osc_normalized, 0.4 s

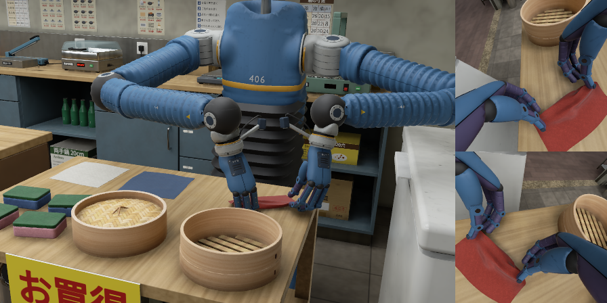R 718 138 777, -51 -10 -85, 67 57 -47, 18, tips 15 25 144, 23 58 142, 6 58 142, -10 59 137. L 643 248 779, -27 -44 -85, -77 -43 47, 18, tips 15 -25 144, 23 -59 142, 6 -59 142, -10 -59 137. Camera 1719 409 1229, -91 -29 -30, -31 95 3

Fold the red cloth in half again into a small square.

[0.097, -0.089, 0.253, 0.150, -0.235, 0.017, 0.53, 0.000, -0.024, 0.001, 0.000, 0.013, 0.000, 0.000, 0.022, 0.000, 0.000, 0.022, 0.000, 0.049, 0.023, 0.136, 0.109, -0.177, -0.193, 0.55, 0.000, 0.019, 0.001, 0.000, -0.026, 0.000, 0.000, -0.022, 0.000, 0.000, -0.022, 0.000]
